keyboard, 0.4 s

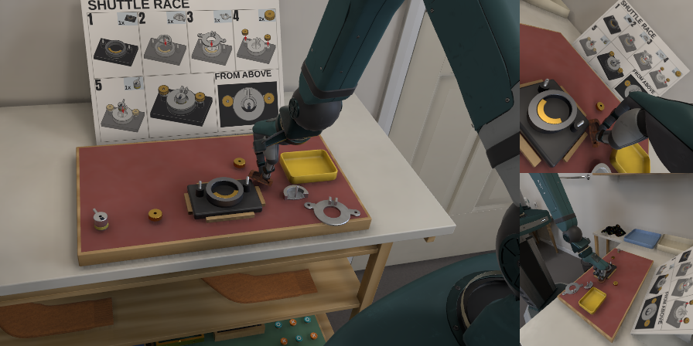R 69 620 802, 2 100 1, -39 0 92, 0, tips 15 40 124, 17 54 126, 6 44 64. Base. Camera 689, 6 62 79, 100 -9 0

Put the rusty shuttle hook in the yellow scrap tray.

> d2 r15 w2 e1 middle 0 1 0
